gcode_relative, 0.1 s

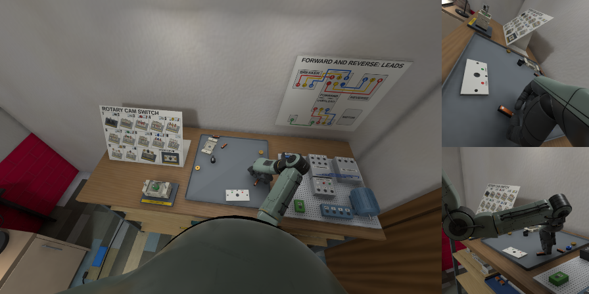R 571 -82 1, 0 0 -100, 46 89 0, 5, tips 22 39 128, 24 74 130, 8 53 89, -13 49 80. Base. Camera 103 15 833, 60 13 -79, 21 -98 0

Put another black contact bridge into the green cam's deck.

G91 G1 X0.1 Y-0.5 Z-2.9 A0.0 B0.0 C-0.3 S4.3
M100 (index) 0.1 -1.6 -0.1
M100 (middle) 0.0 0.0 -2.1
